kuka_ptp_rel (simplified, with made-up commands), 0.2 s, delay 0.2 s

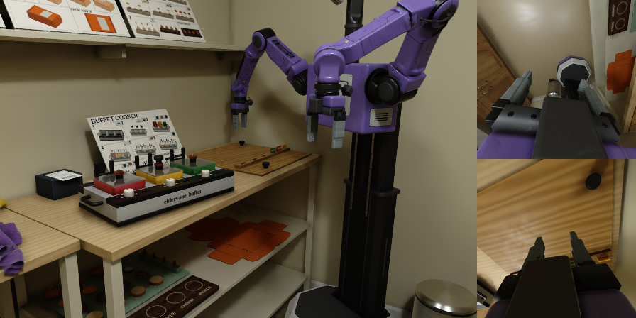R joints 155 40 -74 96 36 -51 -10, 159 -698 146, 0 1 -100, -94 -33 -1, 52. L joints 168 35 2 114 -21 -70 36, 441 340 271, 0 0 -100, 0 -100 0, 94. Torso joints 844. Base. Camera 1133 1165 472, -45 -86 -24, -89 46 1

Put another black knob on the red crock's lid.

R: PTP_REL {A1 -1.52, A2 10.43, A3 -0.07, A4 -13.71, A5 1.02, A6 -4.64, A7 -2.11}
L: PTP_REL {A1 0.11, A2 0.05, A3 -0.10, A4 0.11, A5 -0.08, A6 0.06, A7 -0.02}
